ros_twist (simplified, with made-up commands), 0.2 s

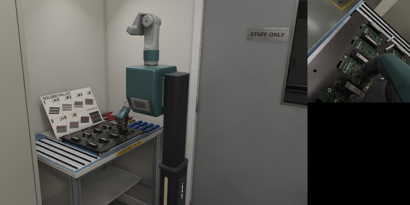R 422 -225 54, 0 0 -100, 0 100 0, 16, tips 15 31 124, 23 62 125, 6 62 126, -10 43 55, -22 42 51. Base. Camera -653 1017 669, 54 -80 -26, -83 -56 2

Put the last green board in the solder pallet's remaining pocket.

twist: {linear: {x: -0.009, y: -0.001, z: -0.035}, angular: {x: 0.05, y: -0.08, z: 0.00}}
gripper: {position: 0.001}
thumb: {thumb_x: 0.000, thumb_y: 0.000, thumb_z: 0.000}
index: {index_x: 0.000, index_y: 0.000, index_z: 0.000}
middle: {middle_x: 0.000, middle_y: 0.000, middle_z: 0.000}
ring: {ring_x: 0.000, ring_y: 0.000, ring_z: 0.000}
little: {little_x: 0.000, little_y: 0.000, little_z: 0.000}
cmd_vel: {linear: {x: 0.000, y: 0.000}, angular: {z: 0.00}}
